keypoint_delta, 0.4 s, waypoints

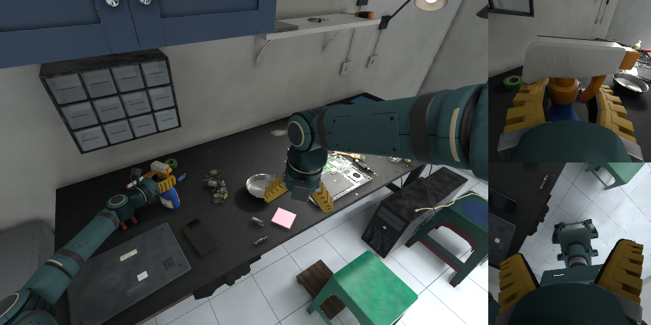R 118 412 354, 0 100 0, 97 0 -25, 87. L -300 618 665, 51 9 86, 86 1 -51, 47. Camera 1537, 0 64 77, 100 0 0

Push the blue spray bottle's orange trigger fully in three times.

R500500500 L513500496462500527485500499
